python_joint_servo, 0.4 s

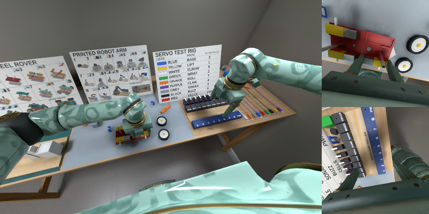R joints 81 77 -80 122 -129 106 101, 379 -359 143, 0 0 -100, -100 0 0, 97. L joints 75 18 -91 109 -146 109 57, 367 21 54, 1 0 -100, 2 -100 0, 63. Torso joints 355. Base. Camera 133 -18 535, 60 -15 -78, -24 -97 0
right.servo_j([1.420, 1.348, -1.402, 2.127, -2.248, 1.856, 1.763])
right.gripper.move(0.097)
left.servo_j([1.317, 0.308, -1.591, 1.895, -2.556, 1.898, 1.002])
left.gripper.move(0.063)
torso.move(0.355)
base.move(0.000, 0.000, 0.000)

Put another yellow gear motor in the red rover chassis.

left.servo_j([1.315, 0.308, -1.592, 1.893, -2.557, 1.896, 1.002])
left.gripper.move(0.073)
